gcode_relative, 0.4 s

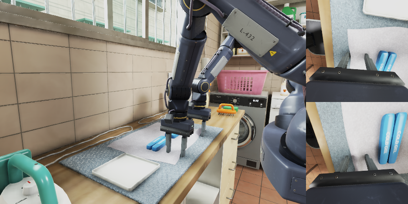R 445 -132 13, 2 0 -100, 100 0 2, 49. L 445 107 13, 3 -1 -100, 100 0 3, 46. Base. Camera 187 697 305, 51 -84 -17, -86 -52 1

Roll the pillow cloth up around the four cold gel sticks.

T1 G91 G1 X3.5 Y0.5 Z0.4 A-0.1 B-0.1 C0.1 S25.7
T2 G91 G1 X2.8 Y-0.7 Z-0.1 A0.0 B0.0 C0.0 S24.9
M100 (base) -0.3 0.0 0.0
